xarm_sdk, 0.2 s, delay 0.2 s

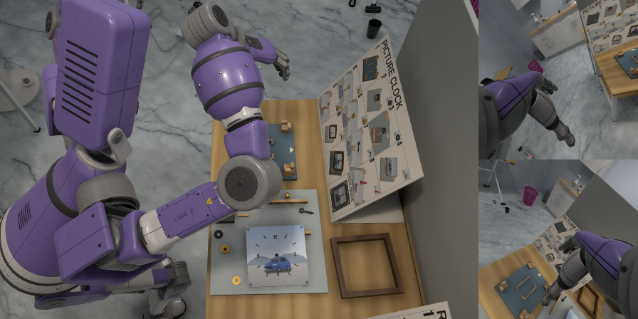R 482 43 330, 0 0 -100, 100 0 0, 96, tips 15 -12 123, 21 106 124, 4 106 125, -13 107 122. L 361 456 272, -2 -5 -100, -100 4 1, 96, tips 15 12 123, 21 -106 124, 4 -106 125, -13 -107 122. Base. Camera 241 -540 1043, 15 48 -86, 93 -36 -4
right.set_servo_cartesian([482.5, 42.7, 329.9, 180.0, 0.0, 90.0])
right.set_gripper_position(850)
right.move_thumb(14.9, -11.9, 123.1)
right.move_index(21.1, 105.6, 124.2)
right.move_middle(3.9, 106.2, 125.3)
right.move_ring(-12.5, 106.7, 121.6)
left.set_servo_cartesian([360.8, 456.4, 271.5, 179.2, -2.8, -92.0])
left.set_gripper_position(850)
left.move_thumb(15.0, 12.0, 123.1)
left.move_index(21.1, -105.7, 124.2)
left.move_middle(4.0, -106.2, 125.3)
left.move_ring(-12.6, -106.9, 121.5)
base.move(0.0, 0.0, 0.0)

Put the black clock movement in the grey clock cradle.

right.set_servo_cartesian([482.5, 42.9, 329.7, 180.0, 0.0, 90.1])
left.set_servo_cartesian([376.8, 463.8, 230.0, 178.9, -8.2, -97.3])
base.move(-0.1, 0.1, 0.0)
